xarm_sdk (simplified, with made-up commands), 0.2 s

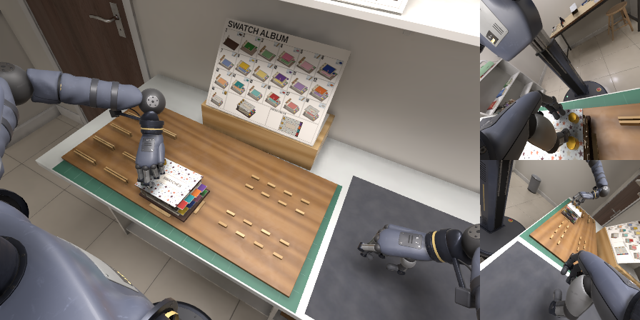R 464 -434 115, 0 0 -100, 0 100 0, 17, tips 17 24 107, 17 69 107, 6 43 74, -10 40 66, -21 39 60. L 400 209 95, -5 -3 -100, 89 46 -6, 26, tips 16 -28 123, 23 -69 125, 6 -69 125, -10 -42 64, -22 -39 59. Base. Camera 92 -241 748, 58 29 -76, 48 -87 3
right.set_servo_cartesian([464.3, -433.9, 114.8, 179.8, 0.0, -179.9])
right.set_gripper_position(153)
right.move_thumb(16.7, 23.9, 106.6)
right.move_index(17.1, 69.1, 107.4)
right.move_middle(6.4, 43.2, 74.0)
right.move_ring(-9.8, 40.1, 66.2)
right.move_little(-21.5, 39.2, 59.6)
left.set_servo_cartesian([399.7, 208.6, 95.2, -176.6, -0.1, 117.3])
left.set_gripper_position(230)
left.move_thumb(16.1, -27.9, 122.9)
left.move_index(23.4, -69.2, 125.3)
left.move_middle(6.0, -68.6, 125.0)
left.move_ring(-10.5, -41.7, 64.3)
left.move_little(-21.8, -39.2, 58.5)
base.move(0.0, 0.0, 0.0)

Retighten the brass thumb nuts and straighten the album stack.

right.set_servo_cartesian([465.0, -433.6, 114.6, 179.8, -0.1, -179.9])
right.set_gripper_position(154)
right.move_thumb(16.6, 23.3, 106.6)
right.move_middle(6.4, 43.4, 73.5)
right.move_ring(-9.8, 40.2, 65.5)
right.move_little(-21.1, 39.2, 58.8)
left.set_servo_cartesian([405.5, 211.7, 105.4, -177.1, 0.0, 117.7])
left.set_gripper_position(497)
left.move_thumb(17.2, 2.4, 123.6)
left.move_index(23.5, -69.1, 125.3)
left.move_middle(6.5, -68.6, 125.0)
left.move_ring(-10.5, -41.6, 65.0)
left.move_little(-21.7, -39.3, 59.3)
base.move(0.1, 0.0, 0.0)
